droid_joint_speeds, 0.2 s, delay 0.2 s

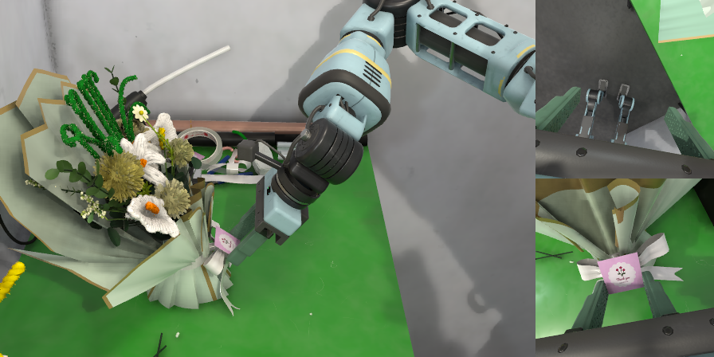R joints 72 102 -58 127 48 -65 89, 417 -560 833, 42 -42 -81, -71 -71 0, 45. L joints 136 6 -71 91 -75 110 -91, 431 -26 1055, 0 0 -100, 0 -100 0, 110. Torso joints 330. Camera 957 22 1493, -59 -58 -56, -71 70 3

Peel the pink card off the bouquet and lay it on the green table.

[0.09, 0.04, 0.21, -0.07, 0.74, -0.25, -0.39, 0.65, 0.00, -0.01, 0.00, -0.01, 0.00, 0.00, -0.01, 0.00, 0.000]
